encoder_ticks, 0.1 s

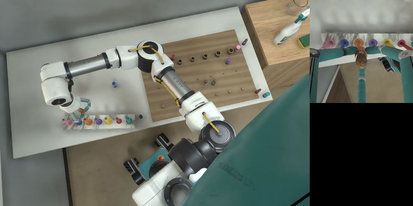R joints 83 8 -78 83 -100 99 49, 481 120 184, 0 0 -100, -91 -41 0, 16, tips 0 -15 198, 11 8 198, -12 8 198. Torso joints 384. Base. Camera 91 1 1212, 20 -16 -97, -62 -79 0
2992,2139,1158,2990,913,3179,2608,16,0,-15,198,11,8,198,-12,8,198,384,0,0,2048

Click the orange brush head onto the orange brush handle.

2977,2114,1148,2988,899,3167,2630,39,0,14,186,-26,-15,176,26,-19,175,384,0,0,2048
